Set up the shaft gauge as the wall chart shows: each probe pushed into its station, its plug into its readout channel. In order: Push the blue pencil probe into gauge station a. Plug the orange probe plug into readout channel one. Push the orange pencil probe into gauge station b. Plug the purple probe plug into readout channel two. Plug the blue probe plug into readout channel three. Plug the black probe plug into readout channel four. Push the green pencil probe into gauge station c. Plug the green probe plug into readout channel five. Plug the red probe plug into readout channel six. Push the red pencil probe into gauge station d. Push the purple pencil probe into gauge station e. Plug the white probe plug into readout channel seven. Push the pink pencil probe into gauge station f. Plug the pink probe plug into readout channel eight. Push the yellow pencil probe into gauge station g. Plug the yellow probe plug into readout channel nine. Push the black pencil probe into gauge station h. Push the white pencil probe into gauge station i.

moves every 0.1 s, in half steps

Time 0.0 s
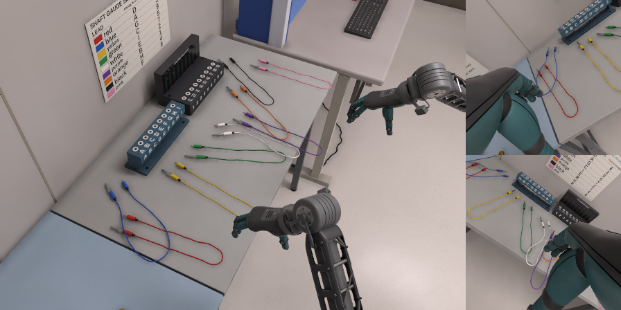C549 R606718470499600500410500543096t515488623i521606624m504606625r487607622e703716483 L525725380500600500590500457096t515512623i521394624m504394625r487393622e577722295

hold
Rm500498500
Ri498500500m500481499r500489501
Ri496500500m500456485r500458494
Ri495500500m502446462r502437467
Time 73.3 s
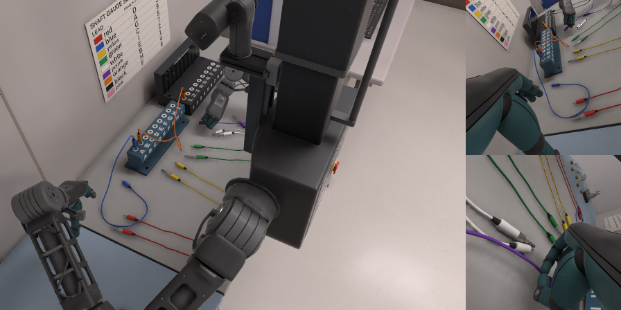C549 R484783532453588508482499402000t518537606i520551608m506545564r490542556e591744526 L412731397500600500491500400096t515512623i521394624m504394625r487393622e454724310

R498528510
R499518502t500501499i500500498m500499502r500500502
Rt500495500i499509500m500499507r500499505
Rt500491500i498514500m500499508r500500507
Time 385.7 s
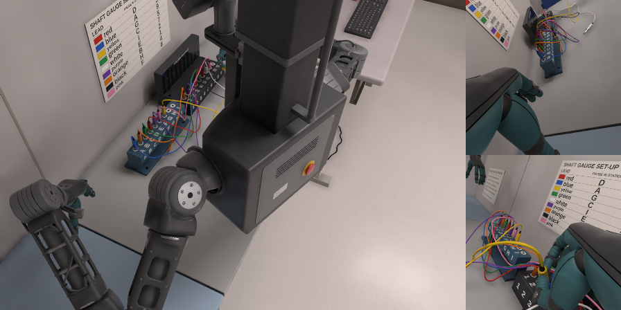C549 R499746572464585462415453477002t518534607i519558608m506545563r490543556e603712540 L411731397500600500491500400096t515512623i521394624m504394625r487393622e453737323

R525494572482526480500
R520496575480524479500
R511496575480524479500
R500498575483526478500
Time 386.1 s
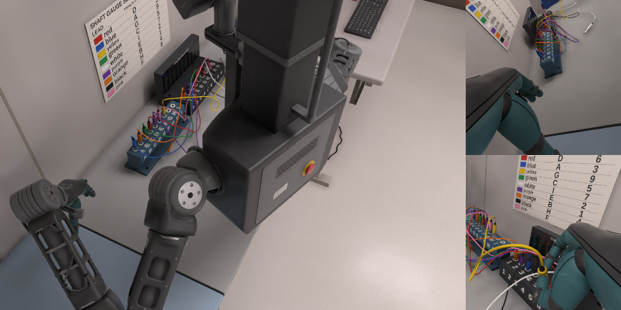C549 R504745588469584455406465500002t518534607i519558608m506545563r490543556e597713543 L411731397500600500491500400096t515512623i521394624m504394625r487393622e453737323

R489500575483526478500t501510494i502489494
R479506574482526480500t501512493i502488493
R466518564482526480500t501514493i502486492e426496522
R456530551482526480500t501515492i501485491e425494520
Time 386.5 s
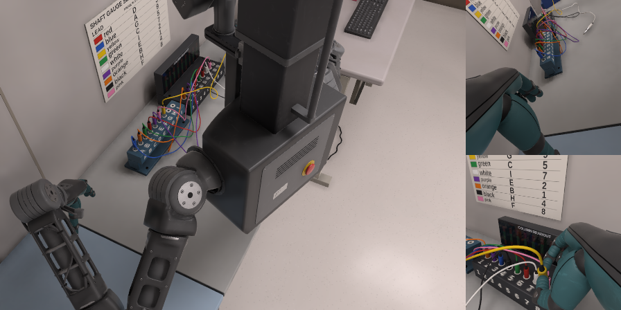C549 R500746603472581449404481523002t518534607i519558609m506545563r490543556e582714548 L411731397500600500491500400096t515512623i521394624m504394625r487393622e453737323

R451542536484526481500t502517490i503484489
R448550522484524481500
R452556513489518485500
R459556512493512491500
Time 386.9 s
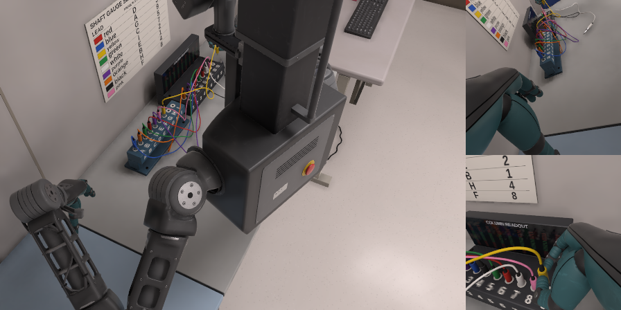C549 R490757609473578443408498540002t518534607i518557609m506545563r490543556e567714550 L411731397500600500491500400096t515512623i521394624m504394625r487393622e453737323

R473550509
R483540504t501513492i503487492
R493524501t501511494i503489494
Rt501508495i502492495m500500499
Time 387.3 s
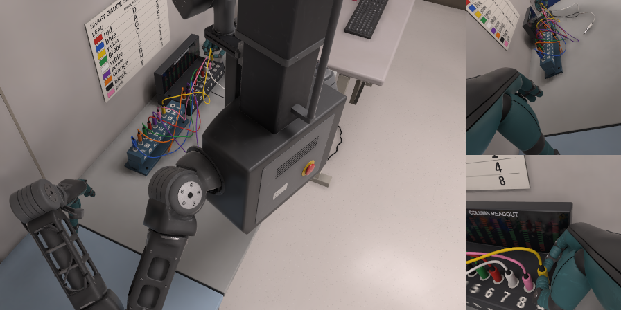C549 R485765610473577442409500542002t518534607i518557609m506545563r490543556e558716549 L411731397500600500491500400096t515512623i521394624m504394625r487393622e453737323

R500500500t500508496
hold
Rt501508496
hold
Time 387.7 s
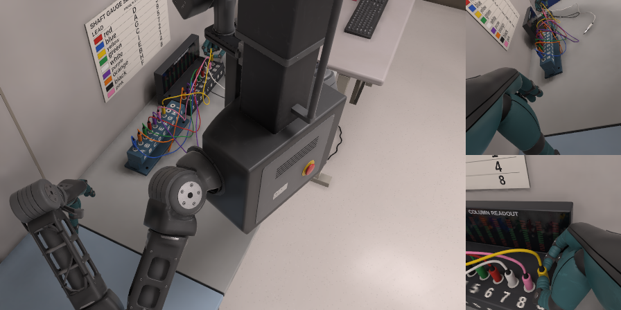C549 R485766610473577443409500542002t517534607i519557609m506545562r490543556e558716549 L411731397500600500491500400096t515512623i521394624m504394625r487393622e453738323

hold
R505502504496500499500
R507506505494500500500
R504506501496500500500
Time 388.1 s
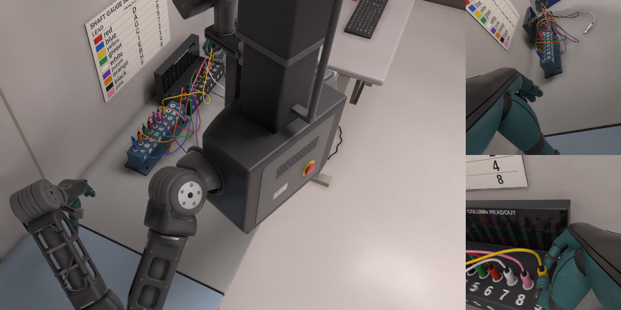C549 R486766610473577441409501542002t518534607i519557609m506545562r490543556e555715549 L411731397500600500491500400096t515512623i521394624m504394625r487393622e453738323

R502506501
R502508501
R498506499
R498504499
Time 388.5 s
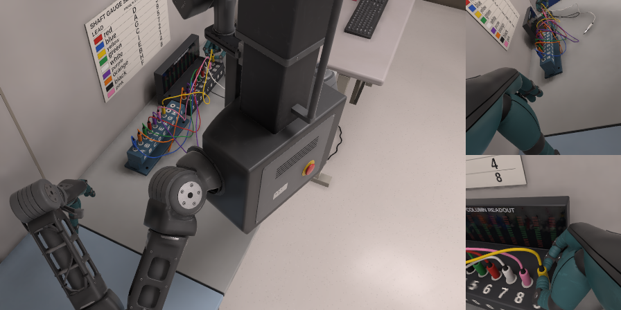C549 R486767610473576440409501542002t518534606i519557608m506545562r490543556e553715549 L411731397500600500491500400096t515512623i521394624m504394625r487393622e453738323

R501506498
R501508498t501509496i501491495m500500501
R500500500t501511495i501490494
Ri502489494
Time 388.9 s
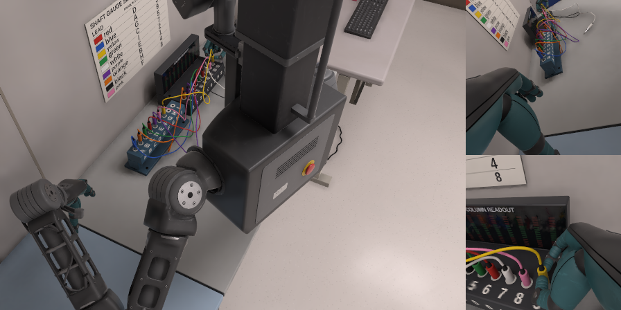C549 R486768610473576440409501542002t519534606i519557608m506545562r490543556e552715549 L411731397500600500491500400096t515512623i521394624m504394625r487393622e453738323

Rt500512494
hold
hold
hold
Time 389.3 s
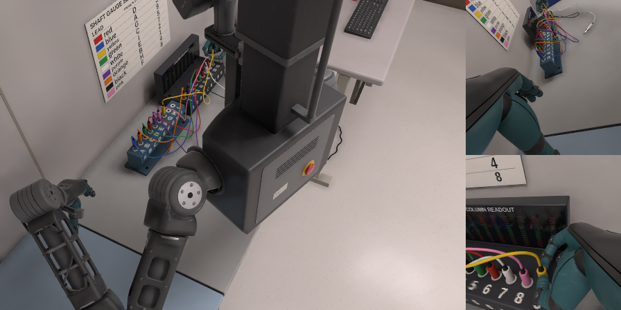C549 R486768610473576440409502542001t517535606i522557609m506545563r490543556e552715549 L411731397500600500491500400096t515512623i521394624m504394625r487393622e453738323

Rt502508496i498492495
hold
R503496499
R503492499501500498500
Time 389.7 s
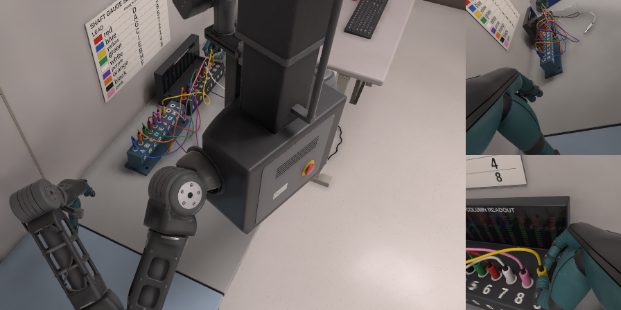C549 R486767610473576440409502542002t518534607i519557608m506545563r490543556e553715549 L411731397500600500491500400096t515512623i521394624m504394625r487393622e453738323

R502496501500500494500
R502500501500500489500
R500500500499500491500
hold
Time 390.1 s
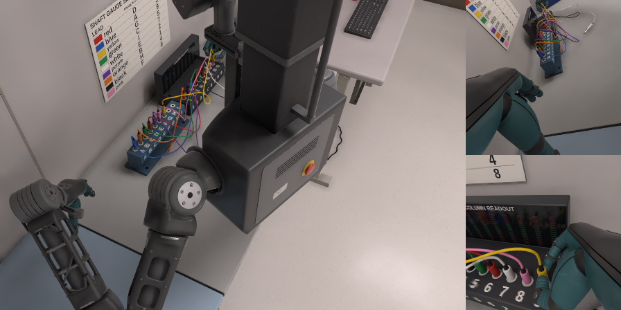C549 R487767610478577440410507542002t518534607i519557608m506545563r490543556e554714550 L411731397500600500491500400096t515512623i521394624m504394625r487393622e453738323

R500502500
R500504500
R498506499
R498506499
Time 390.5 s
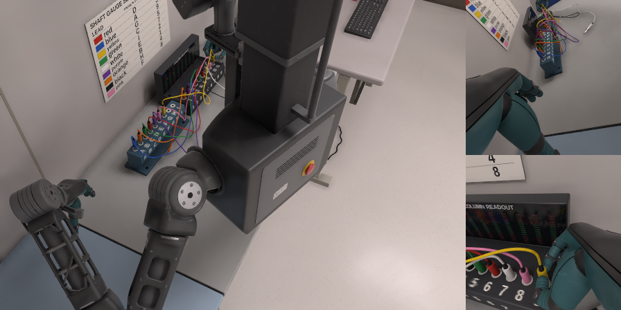C549 R487767610478577440410507542002t518534607i519557608m506545563r490543556e553714549 L411731397500600500491500400096t515512623i521394624m504394625r487393622e453738323

R500506500
R503508499t501510495i501491495
R501500498t501512494i501489494
Rt501513494
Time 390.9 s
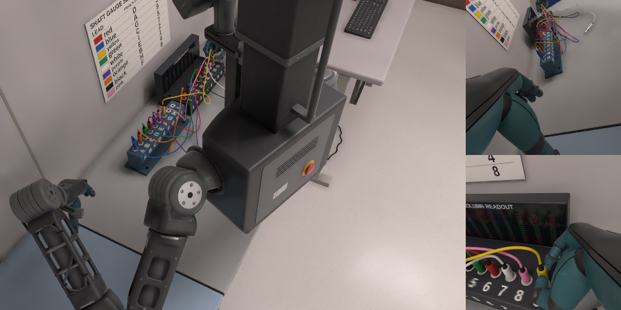C549 R487768610478577440410507542002t519534606i519557608m506545563r490543556e553714549 L411731397500600500491500400096t515512623i521394624m504394625r487393622e453738323

Ri502489493
hold
hold
hold
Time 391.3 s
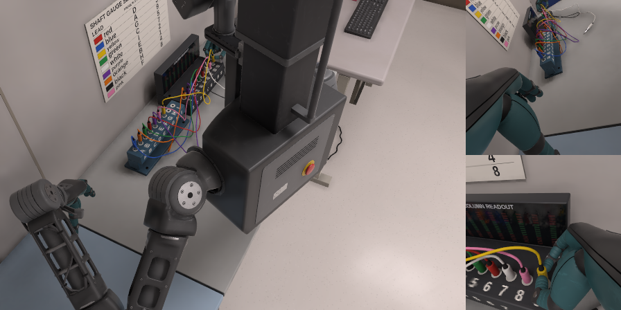C549 R487768610478577440410507542002t519534607i518557608m506545563r490543556e553714549 L411731397500600500491500400096t515512623i521394624m504394625r487393622e453738323

Rt501510495i502491495m500500499
R500498500t500508496i501492496
R500494500
R500496500500500506500
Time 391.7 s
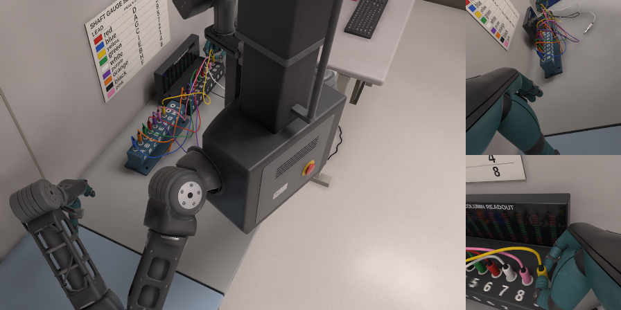C549 R487767610478577440410507542002t519534607i518557609m506545562r490543556e553714549 L411731397500600500491500400096t515512623i521394624m504394625r487393622e453738323

R498498499500500511500
R498502499
R498504499
R498506499
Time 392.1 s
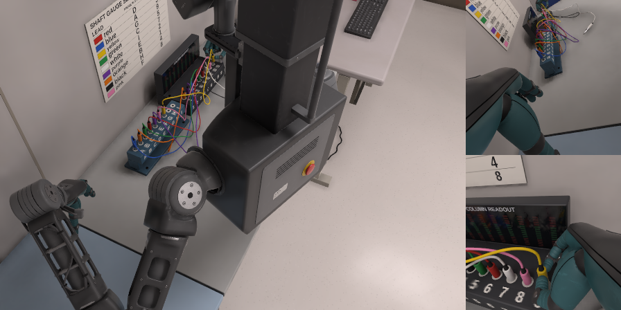C549 R486767610474576440409503542002t518534607i518557609m506545562r490543556e554715549 L411731397500600500491500400096t515512623i521394624m504394625r487393622e453738323

R500506500
R502506501
R502510501t500510495i502491495m500500501
R500500500t500512494i502489494
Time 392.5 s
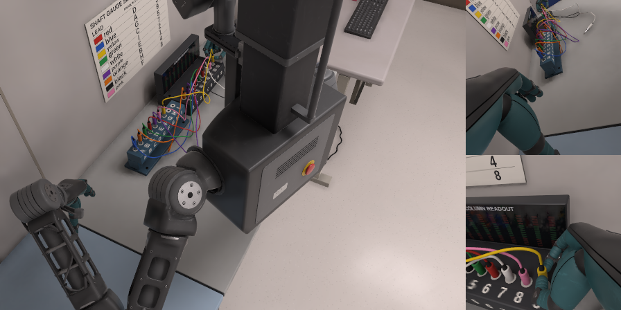C549 R486768610474576441409503542002t519534607i518557608m506545562r490543556e552715549 L411731397500600500491500400096t515512623i521394624m504394625r487393622e453738323

R501496498t501513493i503488493
hold
Ri501487492
hold
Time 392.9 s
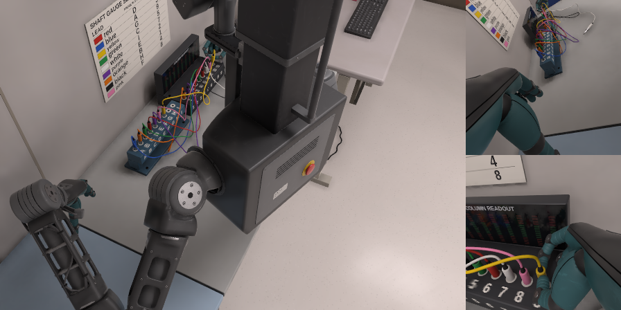C549 R486768610475576440409503542001t517535606i525556609m506545563r490543556e553715549 L411731397500600500491500400096t515512623i521394624m504394625r487393622e453738323

hold
Rt503512494i496488492
R500498500t502507496i495492494m500500499r500501499
R500494500t503507496
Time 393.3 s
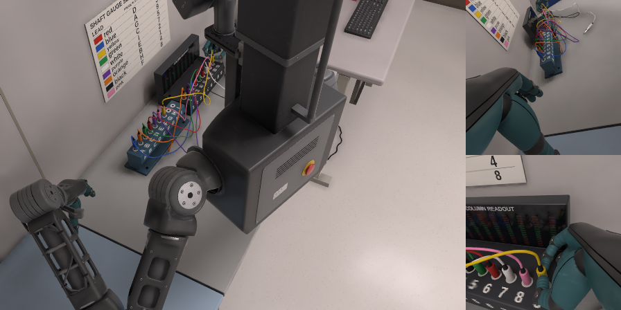C549 R486768610475576440409503542002t518534607i520557609m506545563r490543555e553715549 L411731397500600500491500400096t515512623i521394624m504394625r487393622e453738323

R503494499500500494500i500492495
R504498500500500483500r500500501
R504502501500500483500
R500502500
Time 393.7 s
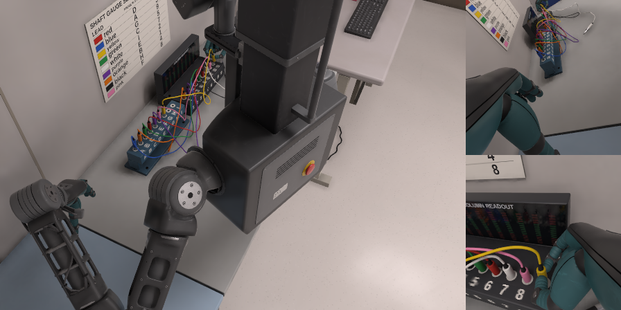C549 R487767610480578440410510542002t519534607i518557608m506545562r490544555e553713550 L411731397500600500491500400096t515512623i521394624m504394625r487393622e453738323

R500506500
R502506501
R500504500
R500506500
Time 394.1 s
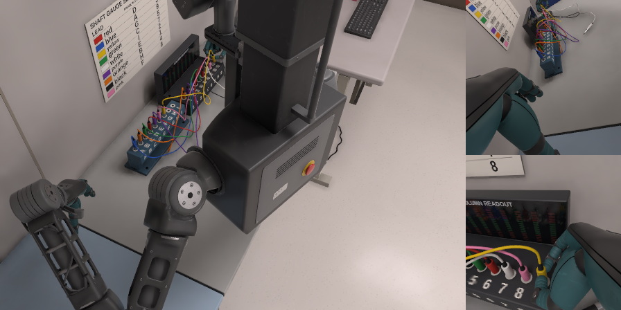C549 R487768610482578440410511542002t519534607i518557608m506545562r490544556e552713550 L411731397500600500491500400096t515512623i521394624m504394625r487393622e453738323

R500508500
R501500498t500510495i502491495m500500501r500499500
Rt499511495
hold
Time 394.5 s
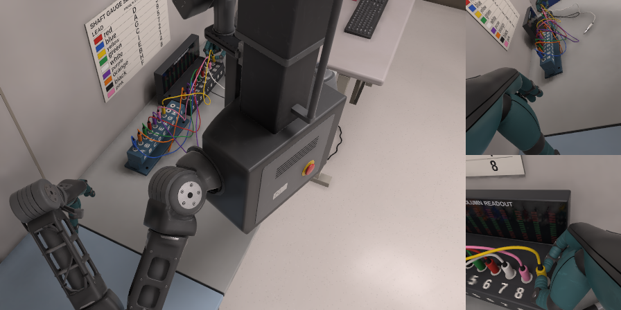C549 R487768610482578441410511542002t519534606i519557608m506545563r490543556e552713550 L411731397500600500491500400096t515512623i521394624m504394625r487393622e453738323

hold
Ri501490494
hold
Rt500509496i502492496
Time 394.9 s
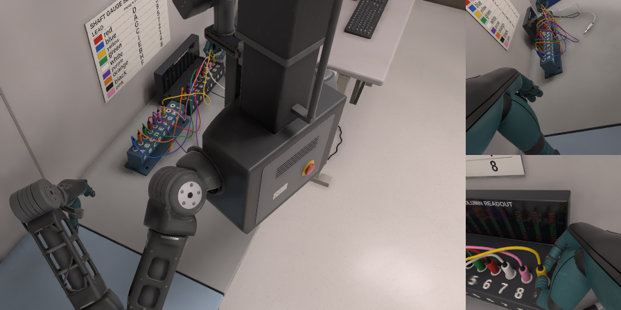C549 R487768610482578441410511542002t519534607i518557608m506545563r490543556e552713550 L411731397500600500491500400096t515512623i521394624m504394625r487393622e453738323

Ri502493496
R500496500
R500492500t500508496
R500492500497500503500
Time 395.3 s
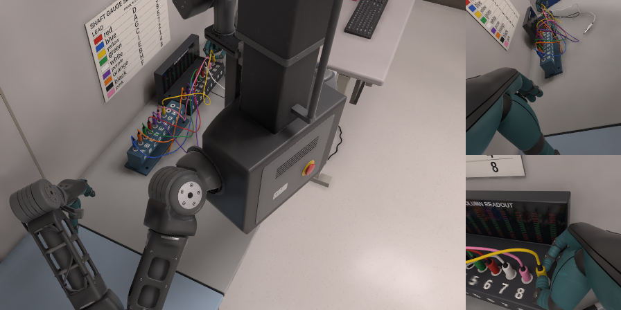C549 R487767610482578441410511542002t518534607i520557609m506545563r490543556e553713550 L411731397500600500491500400096t515512623i521394624m504394625r487393622e453738323

R498496499493500508500
R496500499492500510500
R496504499
R498506499
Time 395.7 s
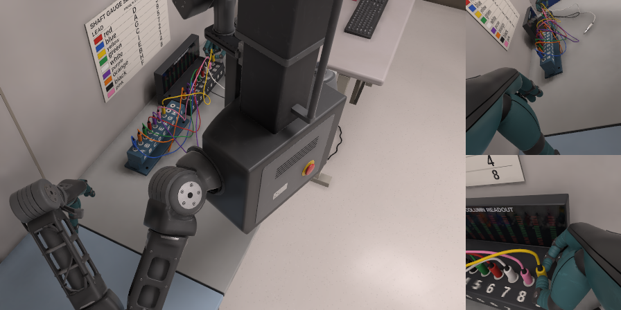C549 R487767610478575437410508542002t518534607i520557609m506545563r490543556e546711549 L411731397500600500491500400096t515512623i521394624m504394625r487393622e453738323

R502506501
R502506501
R501504498e509506499
R501506498
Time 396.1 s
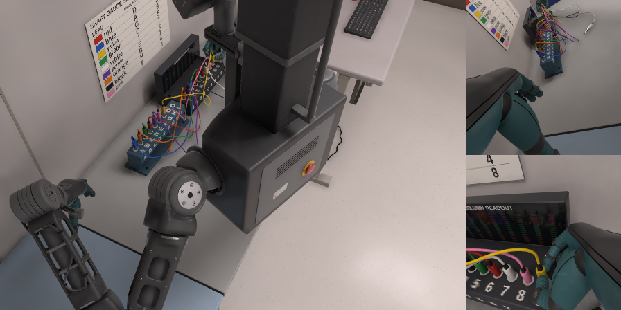C549 R487768610478575437410508542002t518534606i520557609m506545563r490543556e545711549 L411731397500600500491500400096t515512623i521394624m504394625r487393622e453737323

R501510496i500492495
R501500498t501510495i501491494
Rt501511495i502490494
hold
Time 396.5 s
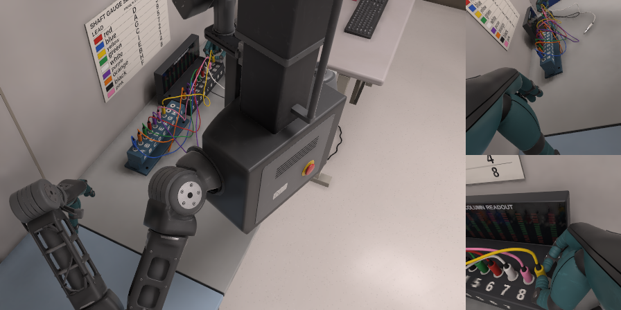C549 R487768609478575437410509542002t519534606i520557608m506545563r490543556e545711549 L411731397500600500491500400096t515512623i521394624m504394625r487393622e453738323

Ri501490494
hold
hold
Rt500508496i500492496
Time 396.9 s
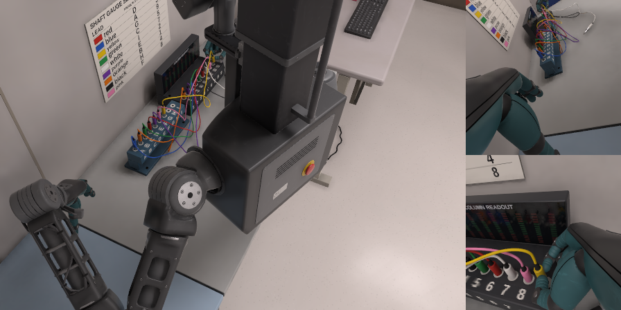C549 R487768609478575437410509542001t519534607i519557608m506545563r490543556e545711549 L411731397500600500491500400096t515512623i521394624m504394625r487393622e453738323

hold
R499496502
R500492500t501508496
R500492500
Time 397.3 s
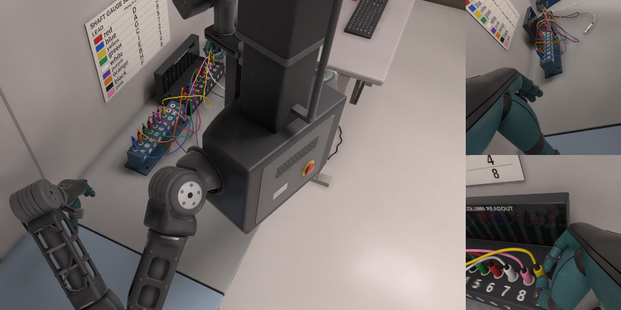C549 R487767610478575437410509542001t518534607i518557608m506545563r490543556e546711549 L411731397500600500491500400096t515512623i521394624m504394625r487393622e453738323

R503492499
hold
hold
hold
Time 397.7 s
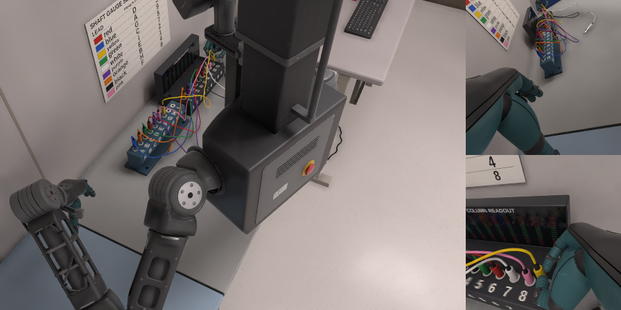C549 R487766609478575437410509542001t518534607i518557608m506545563r490543556e550712549 L411731397500600500491500400096t515512623i521394624m504394625r487393622e453738323

R499500502
R504500501 B500500501
R510500502500502500500 B500500503
R518502503 B500501506
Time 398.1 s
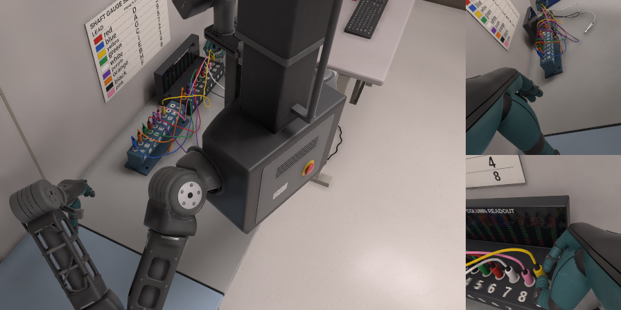C549 R487766610478575437410509542001t518534607i518557608m506545563r490543556e551713550 L411731397500600500491500400096t515512623i521394624m504394625r487393622e454738323

R525500503500504500500 B501501508
R527500502500506500500 B501500510
R536500508500506500500 B501500513
R543500506499506502500 B501500515
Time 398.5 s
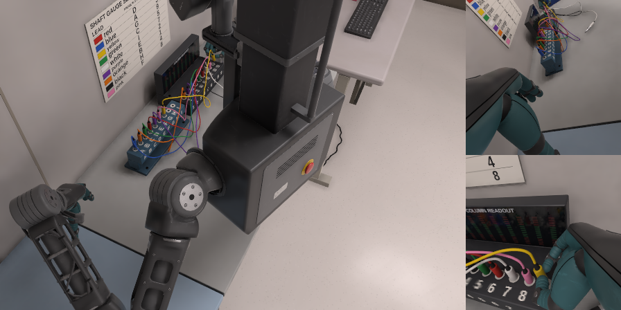C549 R487766610478575438410509543001t518534607i518557608m506545563r490543556e556715551 L411731394500600500493500400096t515512623i521394624m504394625r487393622e456738321

R545502505499506502500 B501500516
R551502507500506500500 B501501518
R555500509500508500500 B501501519
R557500508500508500500 B501500520
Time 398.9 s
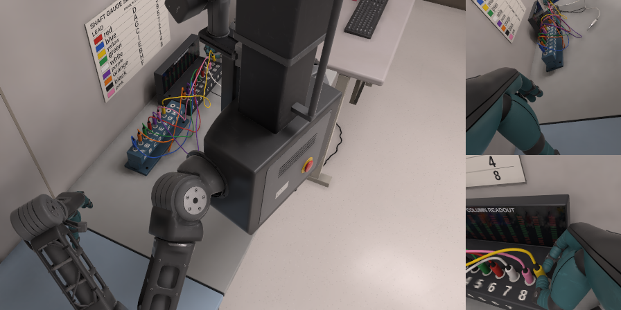C549 R487766610477575437410508542001t518534607i518557608m506545563r490543556e560717552 L413731387500600500499500400096t515512623i521394624m504394625r487393622e462738317

R561500509498508499500 B501500522
R563500510499510502500 B501500523
R564502508500510500500 B502500523
R565502509500510500500e562486495 B502501523
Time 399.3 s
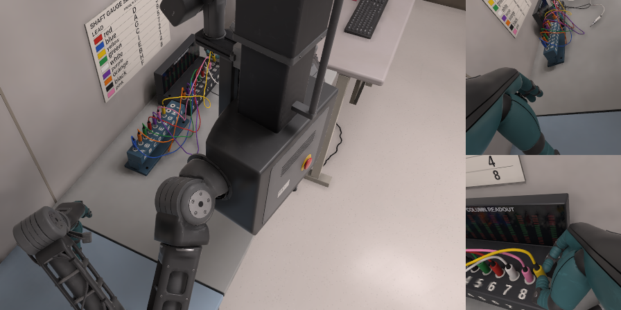C549 R488766610478575437410508542001t518534607i518557608m506545563r490543556e564717554 L415731380500600500506500400096t515512623i521394624m504394625r487393622e468738313

R565500511500510500500 B501501523
R566502507498508499500 B501500523
R565502509498508499500 B501500523
R561500509500510500500 B502500522
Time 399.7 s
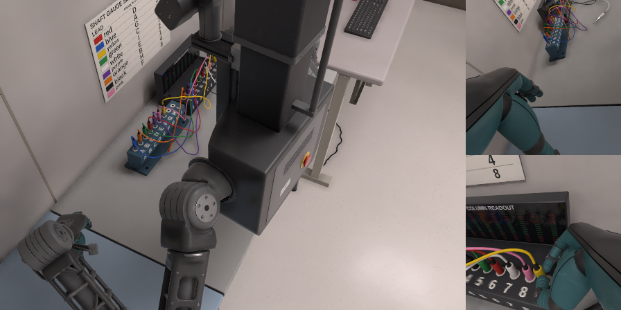C549 R488766609478575437410509542001t518534607i518557608m506545563r490543556e566714556 L417731373500600500512500401096t515512623i521394624m504394625r487393622e476738310

R557500508499510502500 B502500521
R555500507500508500500 B501500520
R551500507500506500500 B501500519
R549500507500506500500 B501500517
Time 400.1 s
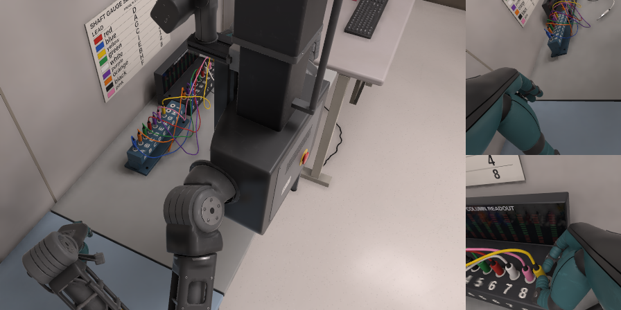C549 R488766610478575438410508543001t518534607i518557608m506545563r490543556e567709558 L420731367500600500519500402096t515512623i521394624m504394625r487393622e482738307

R541500506500506500500 B501500515
R536500506498506499500 B501500513
R531500504 B501500511
R525500503500504500500 B500500509
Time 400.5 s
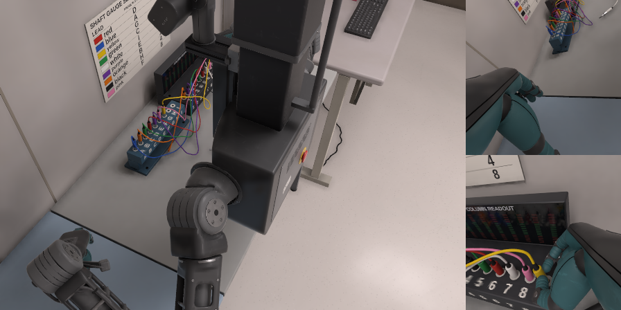C549 R488766610478574437410509542001t518534607i518557608m506545563r490543556e566705559 L422731363500600500523500403096t515512623i521394624m504394625r487393622e487738306

R518500503 B500500507
R512500503500502500500 B500500504
R504500501
R502500501t500508496i502492495
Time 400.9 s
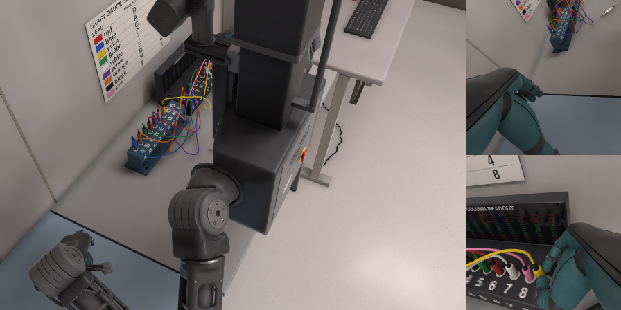C549 R488766610478575437410509542001t518534607i518557608m506545563r490543556e566703560 L423731361500600500525500403096t515512623i521394624m504394625r487393622e488737305

hold
hold
hold
R497500503494500504500
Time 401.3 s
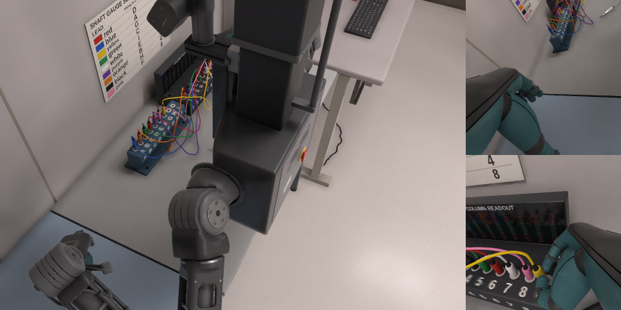C549 R488766610478575437410509542001t518534607i519557608m506545563r490543556e566703560 L423731361500600500525500403096t515512623i521394624m504394625r487393622e488737305

R496502505488500508500
R494502504487500510500
R494502504488500508500
R495502507486500507500
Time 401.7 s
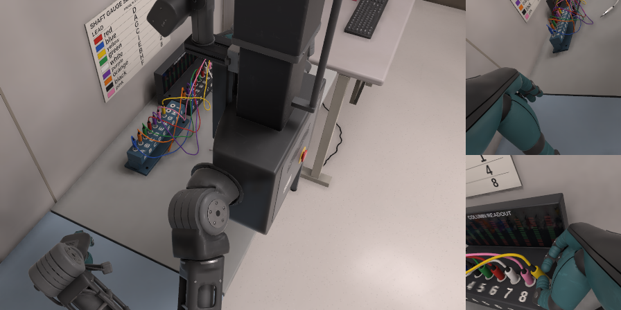C549 R487766610473567431409506542001t518534607i519557608m506545563r490543556e562709560 L423731361500600500525500403096t515512623i521394624m504394625r487393622e488737305

R493502506486500507500
R495502502491500505500
hold
hold
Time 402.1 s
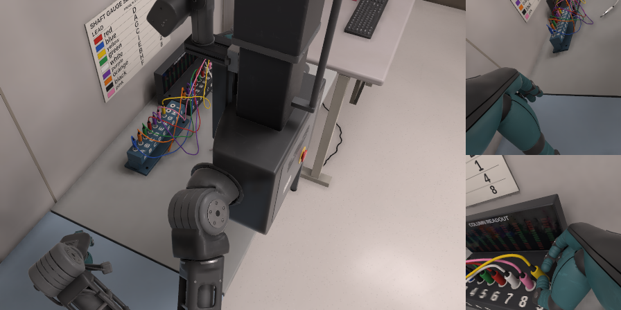C549 R486766611470561427409506542001t518534607i519557608m506545563r490543556e557714559 L423731361500600500525500403096t515512623i521394624m504394625r487393622e488737305

hold
hold
hold
hold
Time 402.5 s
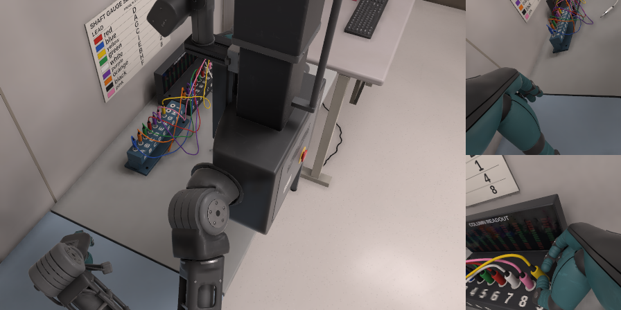C549 R486766611470561427409506542001t518534607i519557608m506545563r490543556e557714559 L423731361500600500525500403096t515512623i521394624m504394625r487393622e488737305

hold
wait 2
R499500497
R499500493
R496502490
